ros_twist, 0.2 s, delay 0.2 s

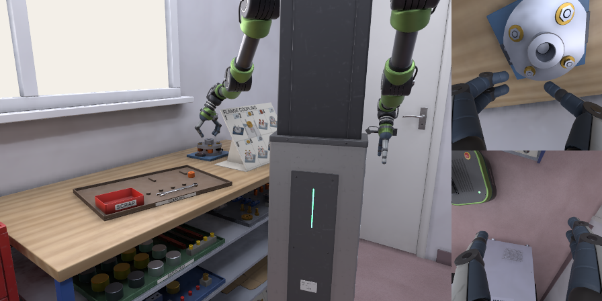R 600 -220 45, 0 0 -100, 100 0 0, 126, tips 0 -75 146, 12 74 147, -12 74 147. L 562 633 102, 14 6 -99, -76 64 -7, 53, tips 0 36 136, 12 -35 137, -12 -35 137. Base. Camera -1065 -90 436, 91 35 -23, 36 -93 -1

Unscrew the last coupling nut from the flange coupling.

right_twist: {linear: {x: 0.000, y: 0.000, z: 0.000}, angular: {x: 0.00, y: 0.00, z: 0.00}}
right_gripper: {position: 0.126}
right_thumb: {thumb_x: 0.000, thumb_y: 0.000, thumb_z: 0.000}
right_index: {index_x: 0.000, index_y: 0.000, index_z: 0.000}
right_middle: {middle_x: 0.000, middle_y: 0.000, middle_z: 0.000}
left_twist: {linear: {x: 0.027, y: -0.072, z: 0.011}, angular: {x: -0.10, y: 0.07, z: -0.33}}
left_gripper: {position: 0.123}
left_thumb: {thumb_x: 0.000, thumb_y: 0.053, thumb_z: 0.001}
left_index: {index_x: 0.000, index_y: -0.059, index_z: 0.003}
left_middle: {middle_x: 0.000, middle_y: -0.056, middle_z: 0.003}
cmd_vel: {linear: {x: 0.000, y: 0.000}, angular: {z: 0.00}}
